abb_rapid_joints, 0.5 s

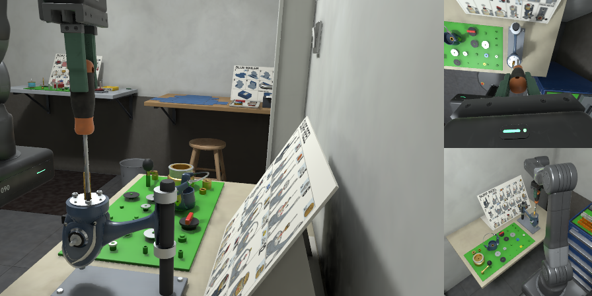R joints 27 29 74 1 75 -38, 488 -290 327, 4 0 -100, 18 -98 0, 31. Torso joints 471. Base. Camera 747 -768 373, -13 96 -25, 99 15 5
MoveAbsJ [27.3,29.3,74.2,1.2,74.5,-38.3], vmax, fine, tool0;
g_MoveTo 30.9;
Set_torso [471.1];
Set_base [0.0,0.0,0.0];

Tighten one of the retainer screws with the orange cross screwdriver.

MoveAbsJ [26.5,29.4,75.2,-1.3,73.5,29.7], vmax, fine, tool0;
g_MoveTo 0.6;
Set_base [-0.1,0.0,0.0];
